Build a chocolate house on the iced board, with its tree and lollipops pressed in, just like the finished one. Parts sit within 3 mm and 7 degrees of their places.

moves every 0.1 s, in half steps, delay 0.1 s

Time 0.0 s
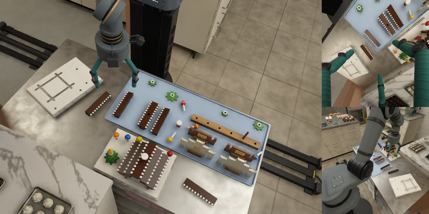C559 R478695393500600500591500459128e479593444

hold
B500503500
B500512500
B500523500
B500535500
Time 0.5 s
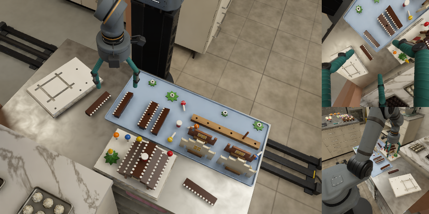C559 R480695392500600500591500459128e481593444

B500545500
B500553500
B501559500
B501564499
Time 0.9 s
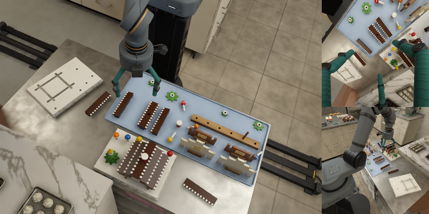C559 R499695383500600500591500459128e498593436

B500566499
B500566500
B500563500
B500559500
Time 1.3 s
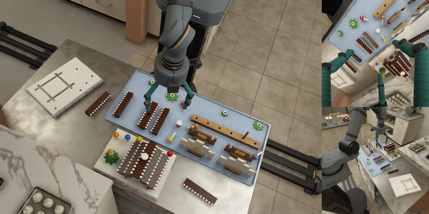C559 R528695370500600500591500459128e529593422

B500553500
B500545500
B500535500
B500524500
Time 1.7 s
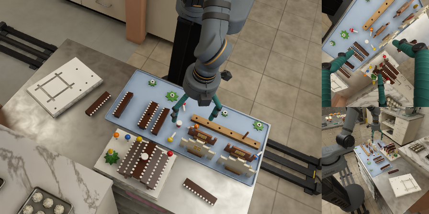C559 R547695361500600501591501459128e548593413

B500513500
hold
hold
hold
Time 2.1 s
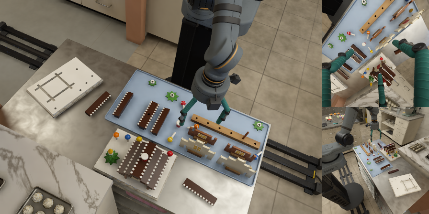C559 R549695360500600500591500459128e551593412

hold
hold
hold
hold
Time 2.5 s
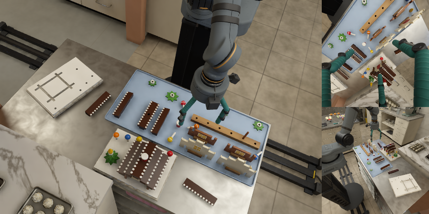C559 R549695360500600500591500459128e551593412

hold
R502502500500496500460
R504506501500490500460
R506510501500482500460
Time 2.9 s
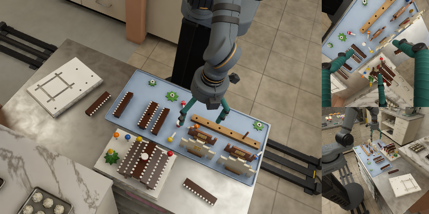C559 R549695360500600500592500461127e551593412

R508514501500474500460
R510516502500468500460
R512518500500466500460
R514518503500464500460
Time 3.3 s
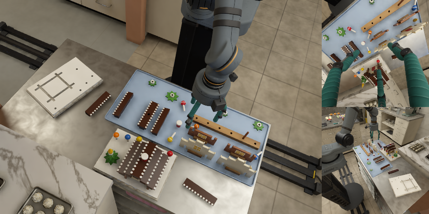C559 R551699360500600500599500484091e552594411

R514518503500464500460
R511518504500464500460
R512520502500464500460
R511520504500464500468
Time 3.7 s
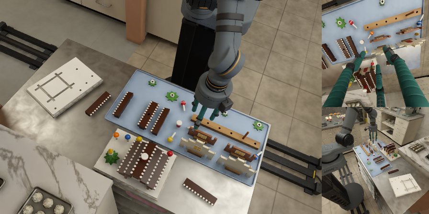C559 R554702361499600500600501508060e553595410

R511518504500464500500
R511518504500464498500
R512518502500464498500
R512518500500464500500
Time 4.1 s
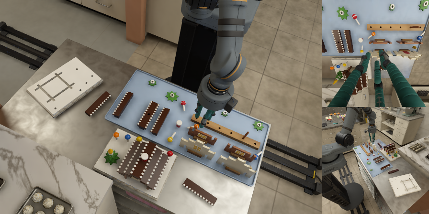C559 R557707362500600500592500538032e554597408

R512518500500464500500
R514518503500464500500
R512518502500462500500
R512518502500464500500
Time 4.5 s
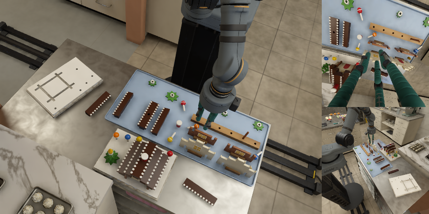C559 R560711362499600500578500562032e555599406

R512520502500464500500
R512520502500464500500
R512520502500464500500
R510524502500466500500
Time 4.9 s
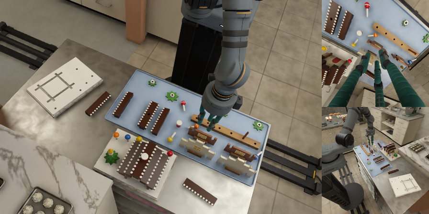C559 R562715362499600500559500581032e557601405

R509530504500468500500
R508538501498476498500
R504544501498484498500
R500540500500492500500
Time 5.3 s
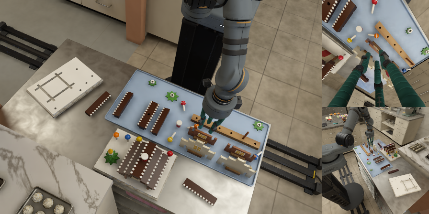C559 R564723363500600500542500591032e558605401

R500530498
R500516498
hold
hold
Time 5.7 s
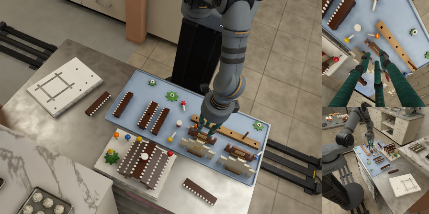C559 R564727363500600500541500591032e558608399

hold
R502506500
R502516498
R502526498
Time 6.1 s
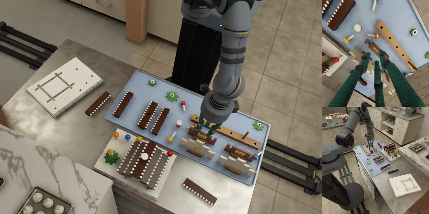C559 R564729363500600500541500591032e558609399

R502532498
R500538500498500500500
R500538500
R498530502
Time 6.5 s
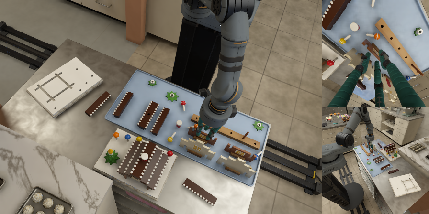C559 R564737363500600500541500591032e559614396

R498522500
hold
hold
hold
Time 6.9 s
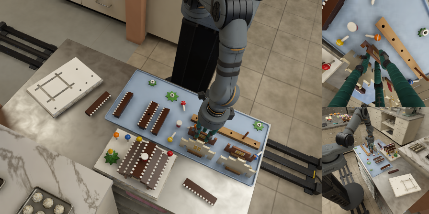C559 R564740363500600500541501591032e559616394

hold
R500500500500500500477
hold
hold
hold
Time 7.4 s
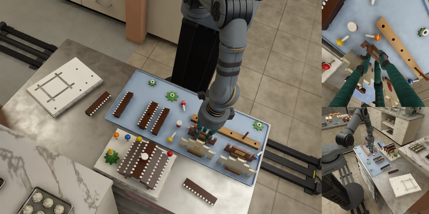C559 R564740363500600499541501591022e559616395

hold
hold
hold
R500500500500500500494
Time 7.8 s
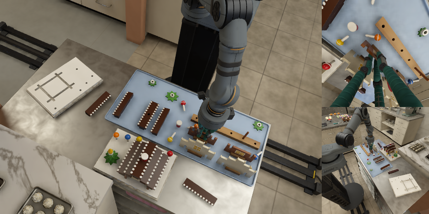C559 R564740363500600499541501591015e559616395

hold
hold
hold
hold
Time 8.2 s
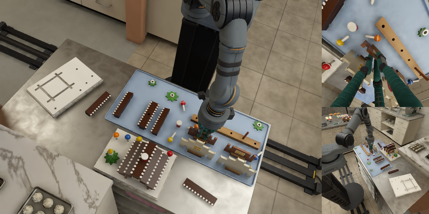C559 R564740363500600499541501591014e559616395

hold
hold
hold
hold
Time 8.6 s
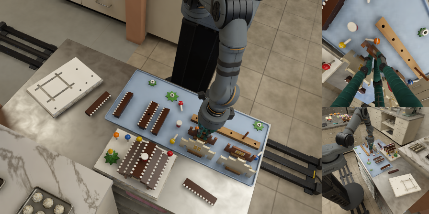C559 R564740363500600499541501591014e559616395

hold
hold
hold
hold
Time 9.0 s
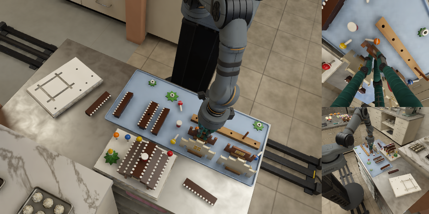C559 R564740363500600499541501591014e559616395

hold
hold
hold
hold
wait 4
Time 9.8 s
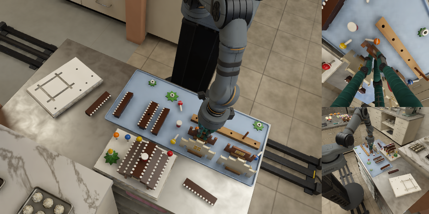C559 R564740363500600499541501591014e559616395

hold
hold
hold
R500490500
R500478500
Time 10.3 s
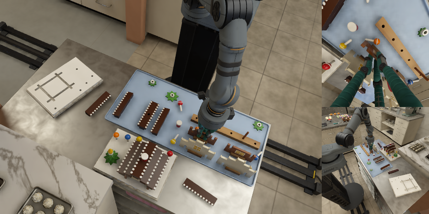C559 R564739363500600499541501591014e559615395

R500460500
R500444500
R500436500
R500440502
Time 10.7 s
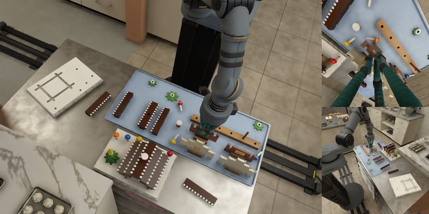C559 R564728363500600499541501591014e558608400

R500454502
R500470500
R500484498
hold
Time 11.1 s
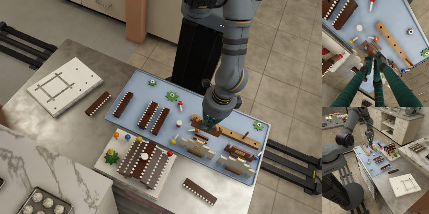C559 R564720363500600499541501591014e558603403

R500500500
hold
hold
hold
hold
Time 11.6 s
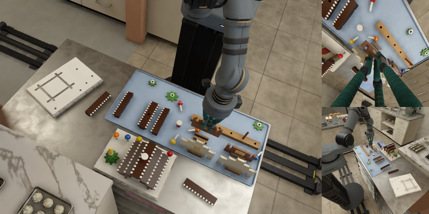C559 R564720363500600499541501591014e558603403

B500498500
B500492500
B500482500
B500469500
B500458500
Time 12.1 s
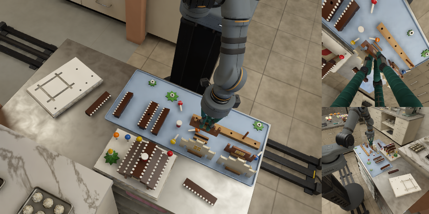C559 R560721365499600500541501591014e551603406

B500449501
B500443501
B500438500
B500435500
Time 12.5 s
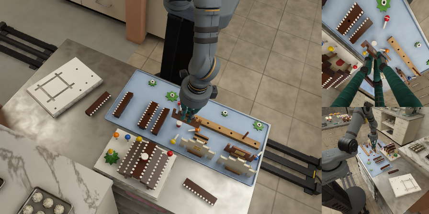C559 R542721373500600499541501591014e536603413

B500434501
B499435501
B499439500
B500445500
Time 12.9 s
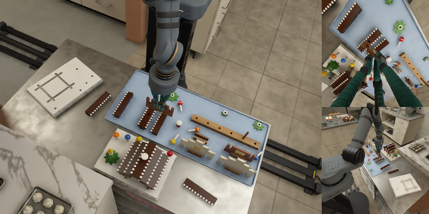C559 R513721386500600499541501591014e504603427

B500453500
B500463500
B500473500
B500485501
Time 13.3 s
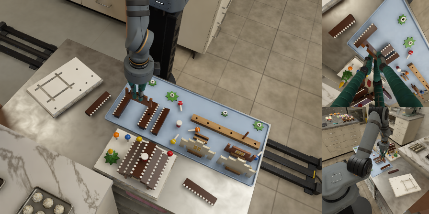C559 R495720394500600499541501591014e488603434

hold
hold
hold
hold
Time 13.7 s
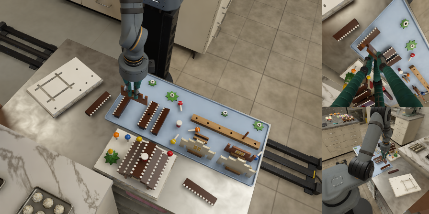C559 R494721394500600499541501591014e488603435

hold
hold
hold
hold
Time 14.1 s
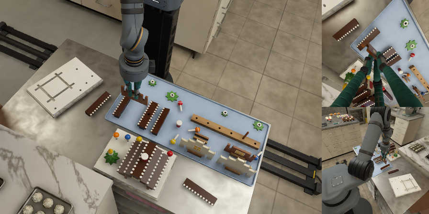C559 R494721395500600499541501591014e487603435

hold
R489500502
R475500504500502500500
R452500506500504500500
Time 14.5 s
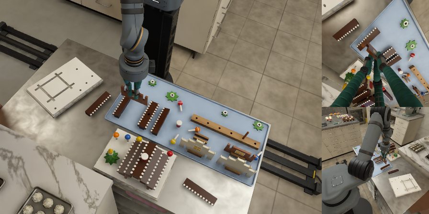C559 R493721395500600499541501591014e487603435

R431500508500506500500
R415502511500508498500
R408502512500510498500
R406502511500510500500
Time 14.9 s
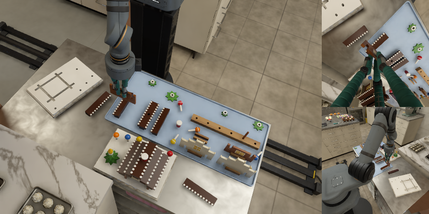C559 R477721397500600500546500589014e474603437

R405500509500508502500
R405502509500508502500
R404504511500510500500
R404504515500510500500
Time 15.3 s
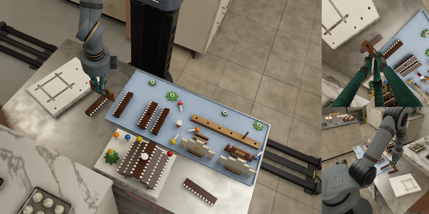C559 R456721399500600500551500586014e461604439

R406502515500508500500
R406500515500508502500
R406498513500508502500
R406500513500510500500
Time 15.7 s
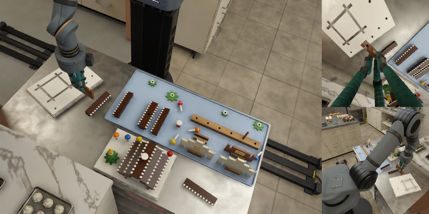C559 R438722402500600500556500583014e451606442

R404504511500510500500
R404506511500508500500
R406504511500508502500
R411508510500508502500
